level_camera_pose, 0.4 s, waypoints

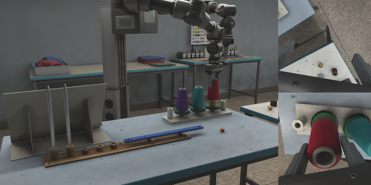R 425 302 1508, 0 100 0, -76 0 -65, 58. L 571 162 1764, 0 100 0, 35 0 94, 110. Camera 485, 0 22 98, 100 2 0
R606575627500600500424500435058 L643540691500600500535500594110

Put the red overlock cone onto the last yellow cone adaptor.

R607578627500600500424500435051
